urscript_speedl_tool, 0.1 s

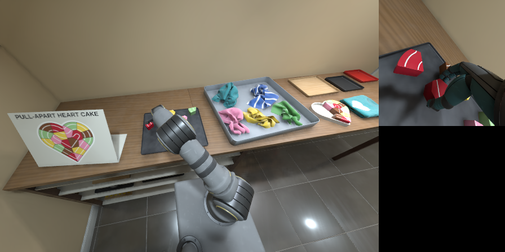R -189 639 536, 0 100 -1, -27 1 96, 52, tips 12 7 105, 18 72 106, 3 72 106. Base. Head -10 52. Camera 678, 0 79 62, 100 0 0

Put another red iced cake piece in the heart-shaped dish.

speedl(in_tool([-0.005, 0.006, 0.002, 0.00, 0.00, 0.00]), a=5)
rq_move(89)
set_thumb([0.000, 0.000, 0.000])
set_index([0.000, 0.000, 0.000])
set_middle([0.000, 0.000, 0.000])
set_base([0.000, 0.000, 0.00])
set_head([0.00, 0.00])
